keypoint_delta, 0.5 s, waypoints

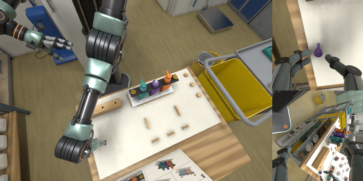R -325 496 398, 76 65 -5, 65 -76 -8, 126, tips 0 -75 146, 12 74 147, -12 74 147. L -164 636 -17, 0 100 0, 98 0 17, 35, tips 0 27 146, 12 -26 146, -12 -25 146. Base. Camera 692, 5 92 38, 100 -5 0

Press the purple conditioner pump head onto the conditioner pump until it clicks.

R500500500t500500500i500500500m500500500 L500522501505499501497500497t500501500i500500500m500500500 B500500500
